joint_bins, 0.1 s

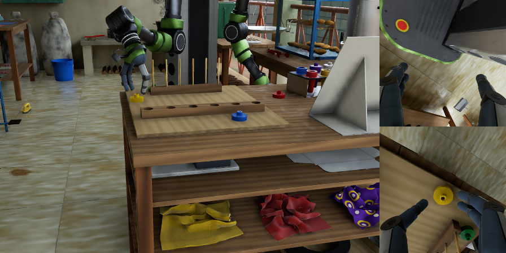R joints 64 3 111 39 -99 117, 317 -555 859, 0 0 -100, -98 -18 0, 56, tips 0 -37 145, 12 36 146, -12 36 147. L joints 21 -19 60 -1 -105 -1, 37 206 525, -38 -14 -91, -86 -31 41, 126, tips 0 75 145, 12 -74 147, -12 -74 146. Torso joints 608. Base. Camera 1486 -1169 1179, -76 55 -33, 58 81 1

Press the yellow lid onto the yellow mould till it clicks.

128 127 126 128 130 126 114 128 128 128 128 128 128 128 128 128 128 128 128 128 128 128 255 128 128 128 128 128 128 128 128 128 128 128 128 128
